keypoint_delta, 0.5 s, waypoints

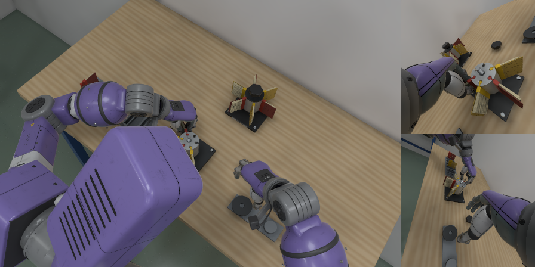R 147 850 298, -1 100 2, -38 -2 92, 73, tips 15 3 125, 24 91 126, 6 91 125, -10 40 66. L -18 929 512, 2 100 2, -93 3 -35, 0, tips 16 -41 123, 23 -52 125, 5 -53 125, -10 -43 55. Base. Camera 1852, 3 88 47, 100 -3 0

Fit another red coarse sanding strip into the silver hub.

R500500500501500495499500504t500500500i500500500m500500500r500500500 L494499498494500493503500504t500504500i500494500m500495500r500501503 B500500500
